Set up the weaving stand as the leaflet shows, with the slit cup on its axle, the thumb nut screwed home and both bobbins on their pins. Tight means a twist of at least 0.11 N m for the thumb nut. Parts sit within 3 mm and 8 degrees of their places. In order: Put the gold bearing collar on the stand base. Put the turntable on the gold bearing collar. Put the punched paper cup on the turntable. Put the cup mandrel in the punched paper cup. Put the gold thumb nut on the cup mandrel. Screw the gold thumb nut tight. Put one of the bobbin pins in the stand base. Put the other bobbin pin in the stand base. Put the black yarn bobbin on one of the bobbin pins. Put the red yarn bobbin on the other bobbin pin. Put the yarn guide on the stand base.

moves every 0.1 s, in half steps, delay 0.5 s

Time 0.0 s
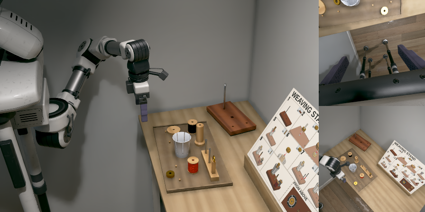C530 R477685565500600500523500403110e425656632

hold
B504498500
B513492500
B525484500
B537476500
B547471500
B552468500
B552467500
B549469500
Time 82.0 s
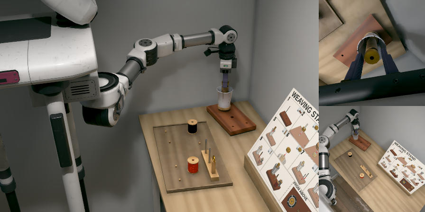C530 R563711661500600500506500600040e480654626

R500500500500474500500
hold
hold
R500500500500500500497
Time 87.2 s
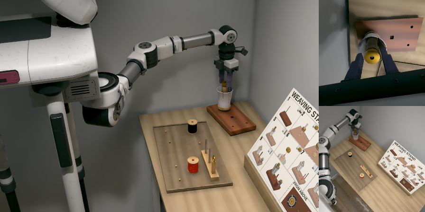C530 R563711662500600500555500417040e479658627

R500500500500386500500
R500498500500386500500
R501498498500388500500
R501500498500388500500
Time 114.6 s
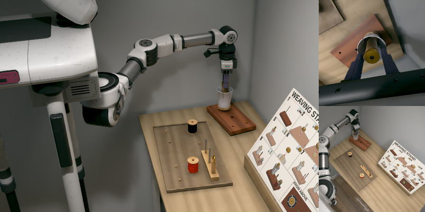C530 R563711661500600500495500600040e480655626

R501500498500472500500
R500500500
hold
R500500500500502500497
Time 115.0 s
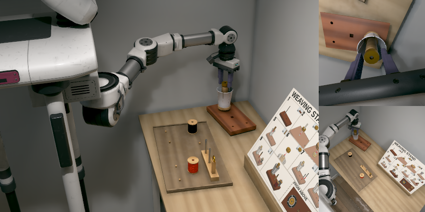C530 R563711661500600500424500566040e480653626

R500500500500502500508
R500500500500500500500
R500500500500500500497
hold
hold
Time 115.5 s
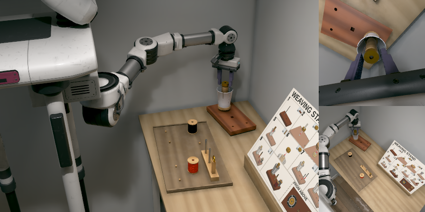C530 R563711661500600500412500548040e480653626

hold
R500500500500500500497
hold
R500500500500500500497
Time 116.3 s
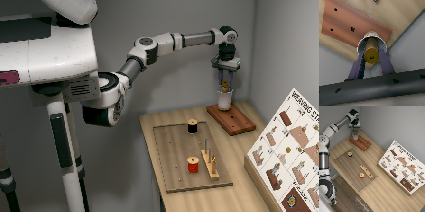C530 R563711661500600500413500549031e480653626

R500500500500548500500
R500500500500578500500
R500500500500600500500
R500502500500610500500
R500502500500612500500
R500500500500614500500
R500500500500614500500
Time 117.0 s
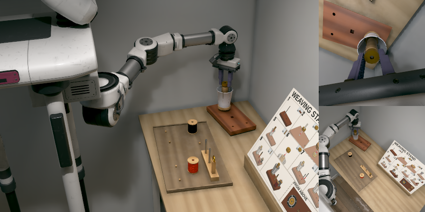C530 R563711661500600500422500562031e480653626

R500502500500614500500
R500502500500614500500
R500502500500614500500
R500500500500614500500
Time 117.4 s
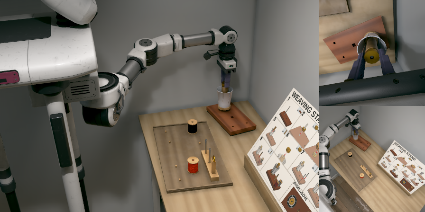C530 R563711661500600500485500599031e480654626

R500502500500614500500
R500502500500614500500
R500502500500614500500
R500502500502614501500
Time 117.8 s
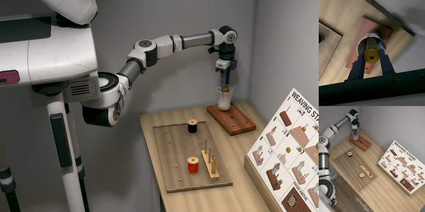C530 R563711661500600500562500579031e479656627

R498502499502614501500
R498502499500610500500
R500502500499592502500
R500500500499568502508
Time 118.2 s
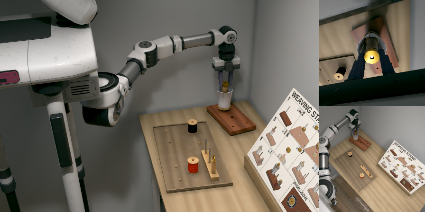C530 R563711662500600500600500509031e479657627

R500500500500538500500
hold
hold
R500500500500500500508
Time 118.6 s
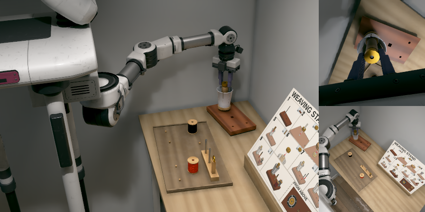C530 R563711661500600500576500435032e479658627

hold
hold
hold
hold
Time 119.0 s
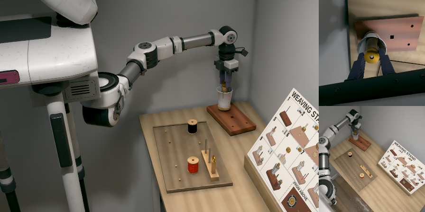C530 R563711661500600500551500414031e479658627

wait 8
R500500500500500500514
R500500500500500500509
hold
hold
hold
hold
R500500500500484500500
R500500500500442500500
R500500500500404500500
R500500500500388500500
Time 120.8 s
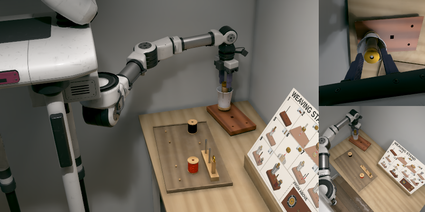C530 R563711661500600500551500414040e479658627

R500500500500386500500
R500500500500386500500
R500500500500386500500
R500500500500386500500
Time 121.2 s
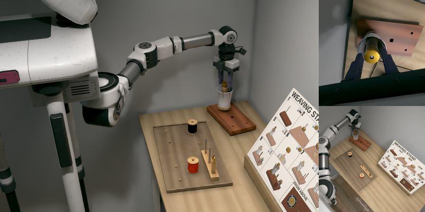C530 R563711661500600500572500431040e479658627

R500498500500386500500
R500498500500388500500
R500500500500388500500
R500502500501386498500
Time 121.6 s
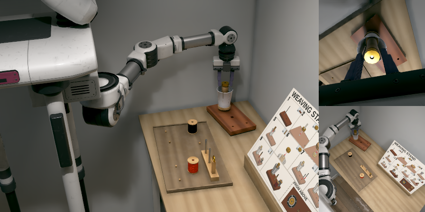C530 R563711661500600500600500505040e480657627

R500500500501386498500
R500500500500386500500
R500500500500386500500
R500500500500386500500
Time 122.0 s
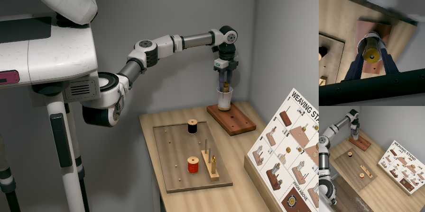C530 R563711661500600500565500576040e480656626

R500498500500386500500
R500498500500386500500
R500500500500404500500
R500502500500446500500
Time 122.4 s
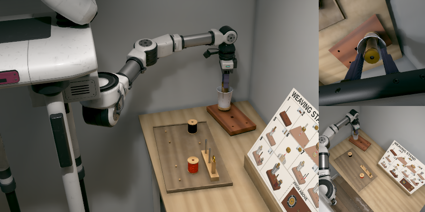C530 R563711661500600500489500599040e479655626

R500502500500482500500
R500500500
hold
R500500500500500500497
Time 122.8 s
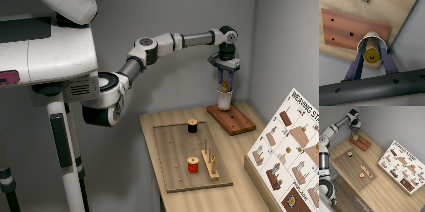C530 R563711661500600500421500561040e480653626

R500500500500500500496
R500500500500500500508
hold
hold
R500500500500500500497
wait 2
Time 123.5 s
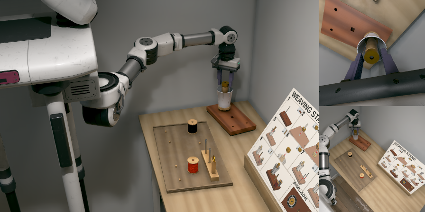C530 R563711661500600500412500548040e480653626

R500500500500500500508
hold
R500500500500500500497
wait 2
R500500500500500500497
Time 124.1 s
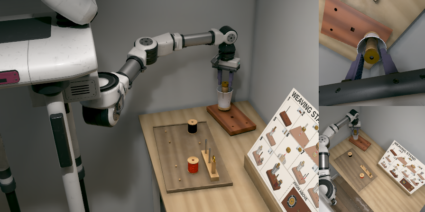C530 R563711661500600500412500548035e480653626

hold
hold
R500500500500502500500
R500500500500518500500
R500500500500542500500
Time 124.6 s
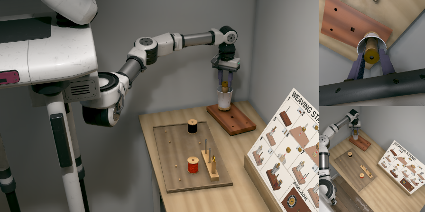C530 R563711661500600500412500548031e480653626

R500500500500572500500
R500500500500598500496
R500500500500612500508
R500500500500614500500
R500500500500614500500
R500500500500616500500
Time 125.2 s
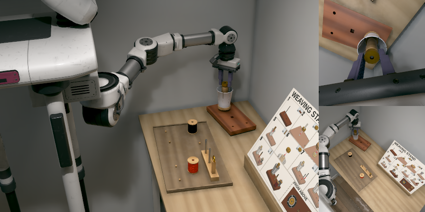C530 R563711661500600500420500560032e480653626

R500500500500616500500
R500500500500614500500
R500502500500614500500
R498502499500614500500
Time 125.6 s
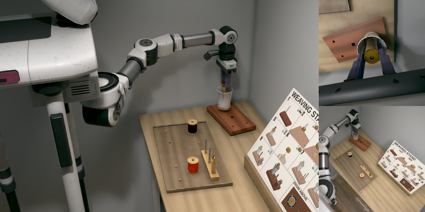C530 R563711661500600500481500598032e480655626

R500502500502614501500
R500500500499614502500
R500500500499616502500
R501500498500616500500
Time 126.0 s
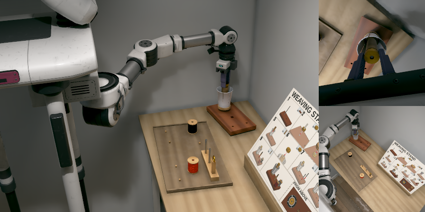C530 R563711661500600501558499581032e479656627

R499500498500614500500
R498502499500614500500
R500502500500596500500
R500502500500572500500
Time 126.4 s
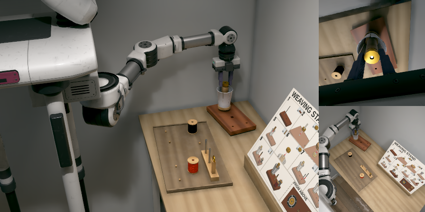C530 R563711662500600500599500514032e480657627

R500500500500542500500
R500500500500518500500
hold
hold
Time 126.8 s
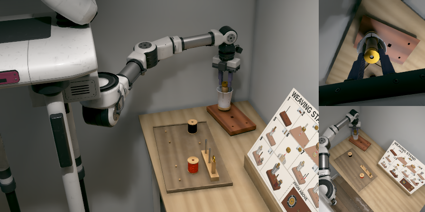C530 R563711661500600500578500437032e479658627

R500500500500500500514
R500500500500500500509
hold
hold
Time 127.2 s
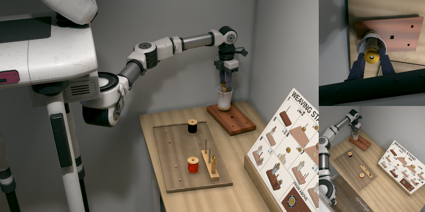C530 R563712661500600500552500414031e479658627

hold
hold
R500500500500484500500
R500500500500442500500
R500500500500404500500
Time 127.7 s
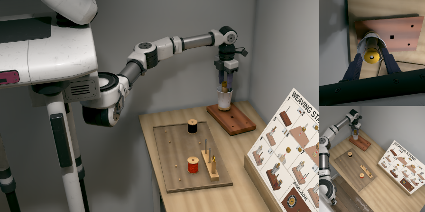C530 R563712661500600500551500414045e479658627

R500500500500388500500
R500500500500386500500
R500500500500386500500
R500500500500386500500
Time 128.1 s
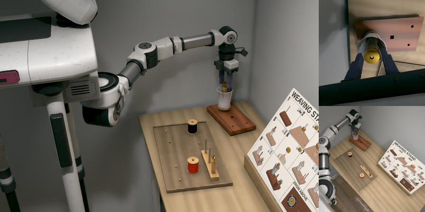C530 R563712661500600500555500416040e479658627

R500500500500386500500
R500500500500386500500
R500500500500388500500
R500500500500388500500
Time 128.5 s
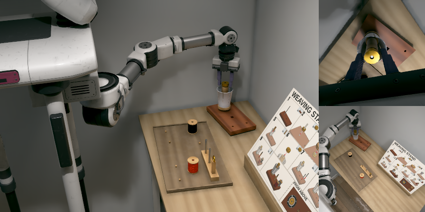C530 R563712661500600500597500475040e480657627

R500500500501386498500
R500498500501386498500
R500498500500386500500
R500500500500386500500
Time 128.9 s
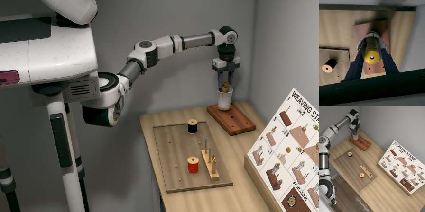C530 R563712661500600500585500553040e480656627

R500502500500386500500
R500500500500386500500
R500498500500386500500
R500500500500404500500
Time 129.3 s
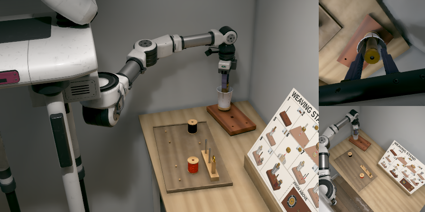C530 R563712661501600500520500598040e479655627

R500502500500446500500
R500500500500482500500e499506502
hold
hold
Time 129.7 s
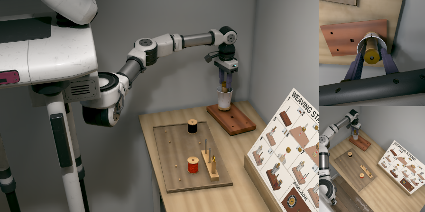C530 R563712661500600500442500582040e480654626

hold
R500500500500500500497
R500500500500500500496
R500500500500500500508
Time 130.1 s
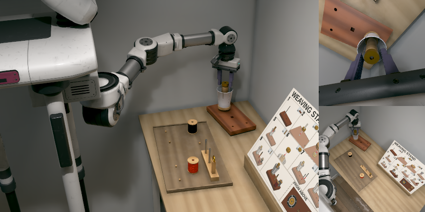C530 R563711661500600500412500548040e480653626

R500500500500500500508
R500500500500500500497
hold
hold
R500500500500500500497
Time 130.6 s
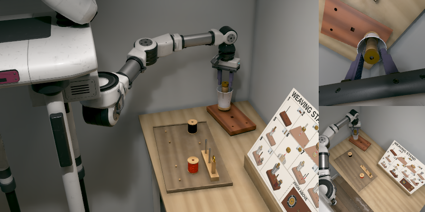C530 R563712661500600500412500548036e480654626

hold
R500500500500500500497
hold
hold
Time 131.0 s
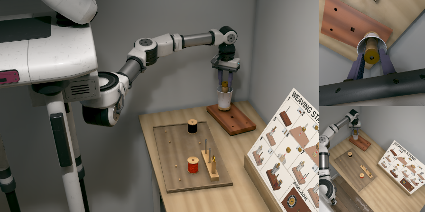C530 R563712661500600500412500548033e480654626

R500500500500508500496
R500500500500530500508
R500500500500558500500
R498500499500588500500
R500500500500606500508
R500500500500614500500
R500502500500614500500
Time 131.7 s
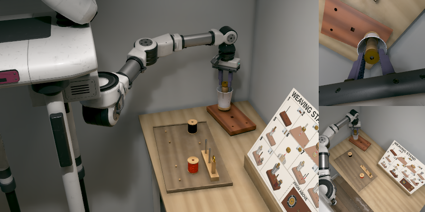C530 R563712661500600500413500550031e480654626

R500502500502616501500
R500502500500616500500
R501500498499614502500
R502500499502614501500
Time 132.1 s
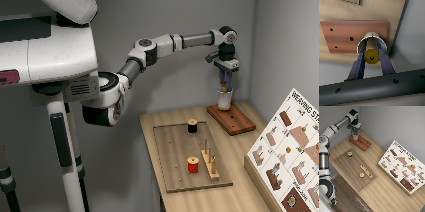C530 R563711661500600500452500588031e479655627

R501500498500614500500
R498500499500616500500
R499500498500616500500
R498500499499614502500
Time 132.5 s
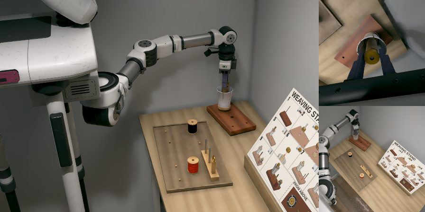C530 R563712661501600500531500595032e479656627

R498502499499614502500
R498502499499614502500
R498502499500616500500
R500502500500608500500
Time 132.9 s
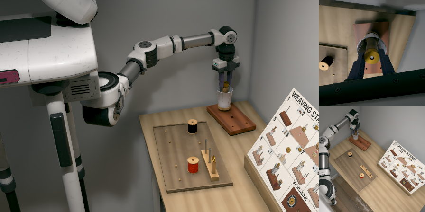C530 R563712662501600500590499543032e479657627

R500500500500586500500
R500500500502558501500
R500500500502530501500
hold
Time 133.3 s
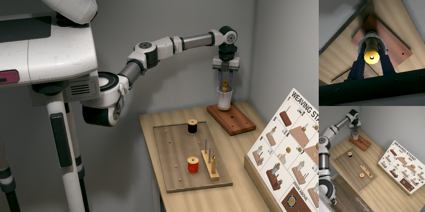C530 R563712661500600500593500464032e480658627

hold
R500500500500500500515
R500500500500500500509
hold
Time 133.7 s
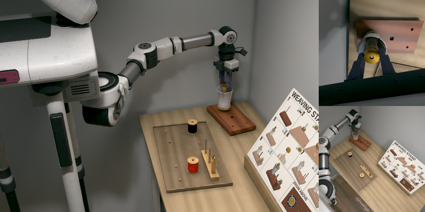C530 R563712661500600500555500416031e479658627

hold
hold
R500500500500500500497
R500500500500496500500
R500500500500462500500
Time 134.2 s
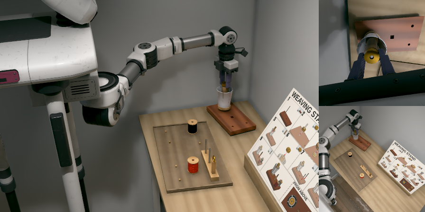C530 R563712661500600500551500414031e479658627

R500500500500420500500
R500500500500394500497
R500500500500388500500
R500500500500386500500
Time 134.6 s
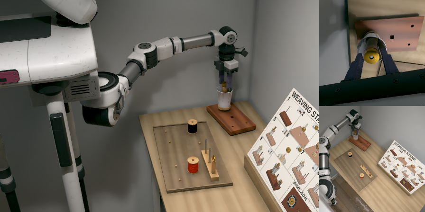C530 R563712661500600500551500414040e479658627

R502500501501386498508
R502500501501386498500
R499500502500386500500
R498500499498386499500
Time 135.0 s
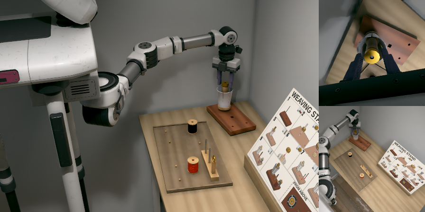C530 R563712661500600500590500455043e479658627

R498500499500386500500
R500500500500386500500
R500500500500388500500
R500500500501388498500
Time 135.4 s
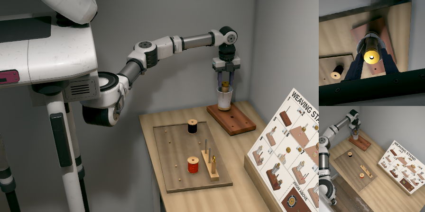C530 R563712661500600501594500535040e479657627

R500500500501386498500
R500500500500386500500
R500500500500386500500
R500500500500386500500
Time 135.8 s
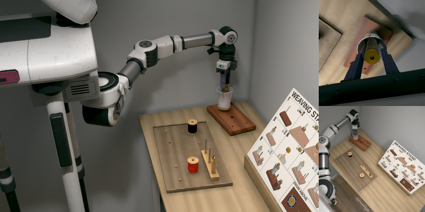C530 R563712661500600500539500592041e480656627

R500500500500390500500
R500500500500424500500
R500500500500466500500
R500500500
